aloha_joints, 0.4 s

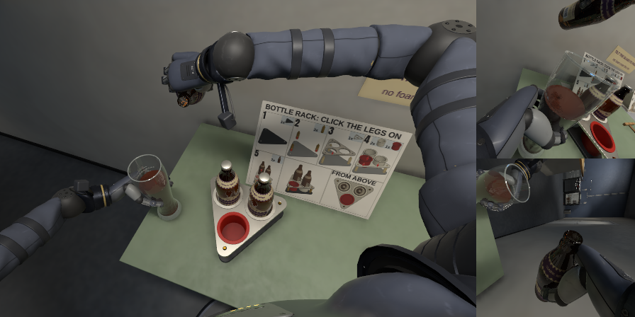R joints 91 39 -93 111 45 -51 -1, 607 -71 1236, 67 -22 -71, 28 96 -2, 60, tips 20 12 125, 20 88 127, 4 88 126, -13 82 121, -27 87 110. L joints 39 43 -69 78 140 -42 -26, 478 79 1004, -45 -78 -44, -87 50 1, 50, tips 13 -13 124, 20 -77 125, 4 -79 126, -13 -81 122, -27 -79 109. Torso joints 898. Base. Head -19 54. Camera 121 -24 1599, 55 -18 -81, -32 -95 0
[0.676, 0.750, -1.196, 1.369, 2.441, -0.729, -0.462, 0.52, 0.013, -0.013, 0.124, 0.020, -0.077, 0.125, 0.004, -0.079, 0.126, -0.013, -0.081, 0.122, -0.027, -0.079, 0.109, 1.586, 0.686, -1.622, 1.935, 0.786, -0.885, -0.013, 0.63, 0.020, 0.012, 0.125, 0.020, 0.088, 0.127, 0.004, 0.088, 0.126, -0.013, 0.082, 0.121, -0.027, 0.087, 0.110, 0.898, 0.000, 0.000, 0.000, -0.324, 0.950]

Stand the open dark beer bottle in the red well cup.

[0.682, 0.761, -1.201, 1.386, 2.435, -0.721, -0.451, 0.37, 0.018, -0.046, 0.117, 0.020, -0.059, 0.122, 0.004, -0.067, 0.123, -0.013, -0.077, 0.121, -0.027, -0.079, 0.109, 1.696, 0.798, -1.688, 1.923, 1.460, -0.696, -0.686, 0.47, 0.018, 0.045, 0.118, 0.020, 0.077, 0.127, 0.004, 0.069, 0.123, -0.013, 0.083, 0.121, -0.027, 0.088, 0.110, 0.896, 0.000, 0.000, 0.000, -0.324, 0.950]
